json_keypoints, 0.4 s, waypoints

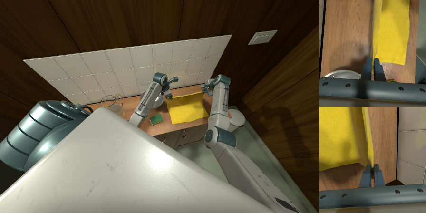R 780 36 962, 31 31 -90, 65 63 44, 6. L 592 234 962, 26 -28 -92, -72 -70 1, 5. Camera 116 38 1594, 48 29 -83, 52 -85 0
{"right": {"points": [742.5, -0.9, 1070.4, 771.5, 27.8, 956.8, 788.1, 43.9, 968.0]}, "left": {"points": [560.9, 267.1, 1072.7, 583.3, 225.1, 961.9, 601.0, 242.3, 961.7]}}

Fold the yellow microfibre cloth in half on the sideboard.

{"right": {"points": [754.4, 11.0, 1048.5, 786.0, 41.4, 936.2, 801.7, 56.7, 947.5]}, "left": {"points": [577.3, 279.4, 1053.5, 598.1, 239.8, 941.5, 615.7, 256.9, 941.4]}}
